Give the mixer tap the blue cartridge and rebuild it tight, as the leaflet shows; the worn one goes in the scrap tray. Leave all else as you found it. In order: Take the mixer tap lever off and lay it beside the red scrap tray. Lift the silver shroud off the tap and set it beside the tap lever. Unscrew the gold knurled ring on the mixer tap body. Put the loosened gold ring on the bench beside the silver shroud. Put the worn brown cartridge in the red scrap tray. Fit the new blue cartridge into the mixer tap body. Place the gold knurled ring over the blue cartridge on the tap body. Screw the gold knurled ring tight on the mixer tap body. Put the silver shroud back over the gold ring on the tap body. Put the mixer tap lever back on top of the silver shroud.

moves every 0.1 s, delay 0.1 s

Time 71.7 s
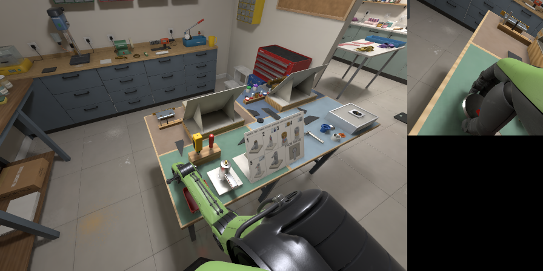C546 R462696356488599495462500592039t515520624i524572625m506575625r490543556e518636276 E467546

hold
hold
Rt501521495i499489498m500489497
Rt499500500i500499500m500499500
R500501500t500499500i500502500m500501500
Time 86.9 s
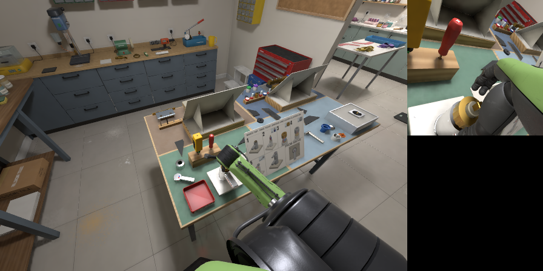C546 R526665357500600500531500595068t515505625i523588626m506588625r490540566e569627279 E467546

hold
R500500500
R500500501
R505500509500504500500
R511499516500509500500
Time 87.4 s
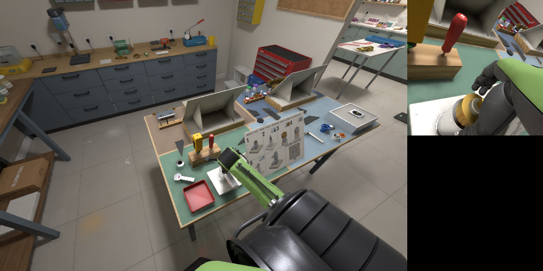C546 R526667357500600500530500595068t515505625i523588626m506588625r490540566e569627278 E467546

R518499515500514500500
R523500509500516500500
R522500510500515500500t499509501
R517500516501512500500t501514501
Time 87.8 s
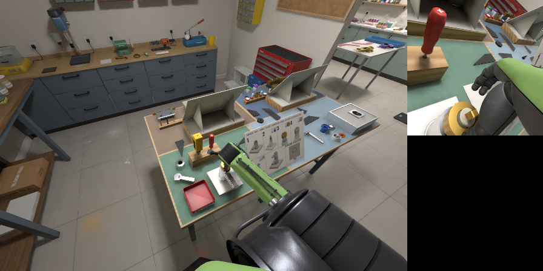C546 R533667362500600500546500589079t514495624i523588626m506588625r490540566e570625283 E467546

R506500522501505500500t505515501
R495500523500499500500t511515501
R484499518500493500500t515511501
R477498510501489500500t517502501
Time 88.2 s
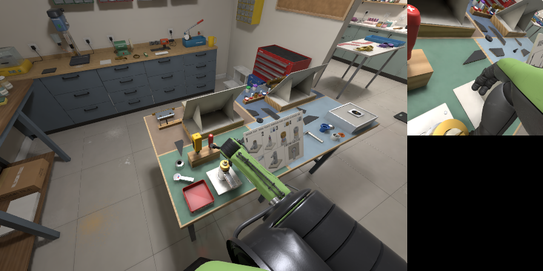C546 R535667368500600500553500585063t503511623i523588626m506588625r490540566e565625287 E467546

R476499500501487500500t516493502
R480499491501488500500t510487501
R489499484500491500500t505485501
R497500481500495500500t500486500
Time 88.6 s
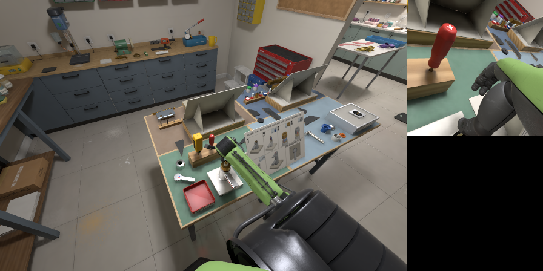C546 R527666370499600500538500593057t523517624i523588626m506588625r490540566e563627287 E467546

R506500481500501500500t497487500
R513500484500506500500t492490500
R521500490500511500500t490494500
R524501497500514500500t488500500
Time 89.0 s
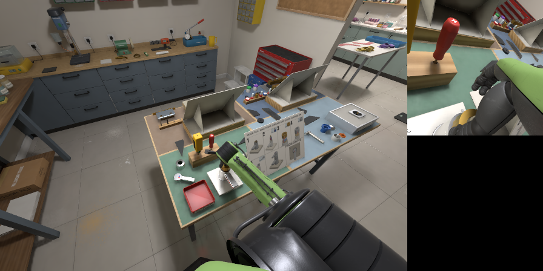C546 R529666363499600501538500593074t528499624i523588626m506588625r490540566e567626283 E467546

R522501505500514499500t488507500
R516501514500511500500t490512501
R506501522500505500500t497514501
R495500523500498500500t505512501
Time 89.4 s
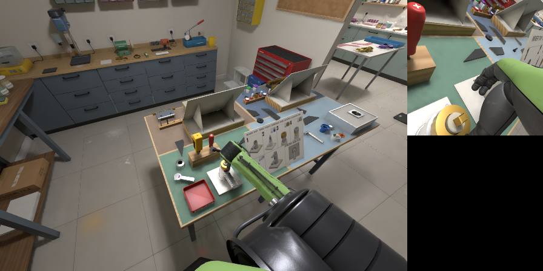C546 R537666364500600501554500584077t508496623i523588626m506588625r490540566e569624285 E467546

R484499519500492500500t511511501
R476498513501488501500t515507502
R475500504501488501500t516498502
R479501494500489500500t516488503
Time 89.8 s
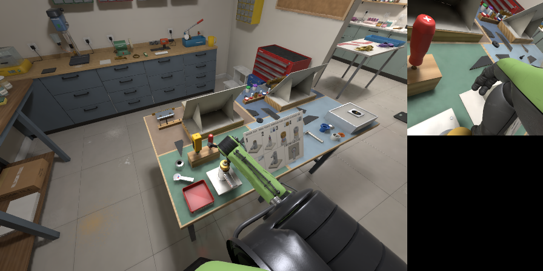C546 R531666371500600500545500589052t503521622i523588626m506588625r490540566e562626288 E467546

R488501484500492500500t514482502
R499500479501495500500t508481501
R509500480501501500500t502484499
R515501484500506500500t498488499
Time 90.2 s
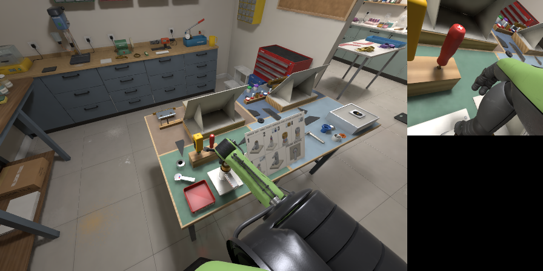C546 R526666367499600500534500594064t525509625i523588626m506588625r490540566e564627284 E467546

R520501491499511500500t496493499
R523500497500514500500t493499500
R522500506500514499500t491505501
R518500514500511499500t489511502
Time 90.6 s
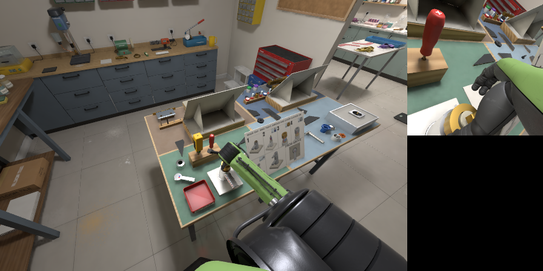C546 R533666362499600501547500588083t530491622i523588626m506588625r490540566e570625283 E467546

R508500522500505500500t489519502
R497501527500499501500t497522501
R484500524500493501500t507518501
R475499516500489500500t513511501
